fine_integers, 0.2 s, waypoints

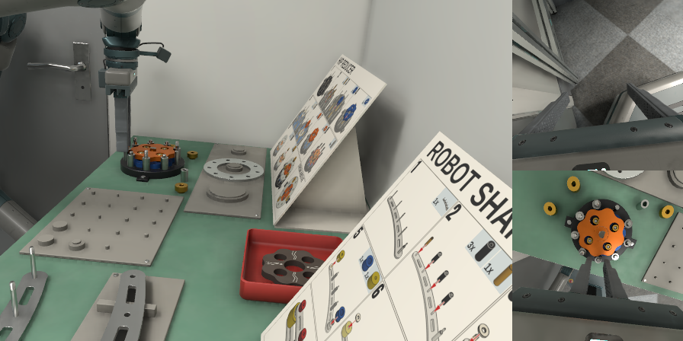R 418 90 903, 0 0 -100, 17 -98 0, 26. L 287 191 298, 44 -10 -89, -20 -98 1, 128. Camera 728 -851 1218, -2 94 -35, 100 5 8
41819,9036,90345,31272,2739,37,2558,28689,19146,29798,29863,-2977,7133,12800

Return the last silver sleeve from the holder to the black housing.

41902,8994,92663,31285,2738,63,2558,28690,19148,29793,29868,-2981,7147,12800
